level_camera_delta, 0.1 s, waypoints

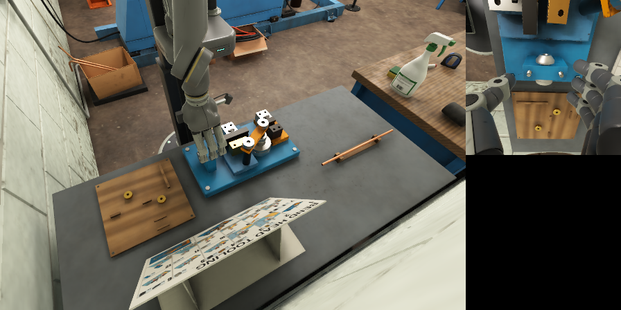R -78 587 478, 2 100 -1, 46 -2 -89, 91, tips 0 -57 176, 30 54 178, 0 57 178, -30 54 178. Base. Camera 729, 2 81 59, 100 -2 0

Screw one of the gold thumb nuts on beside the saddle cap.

R445496472500500500464t500518500i500479500m500480500r500480500 B500500500
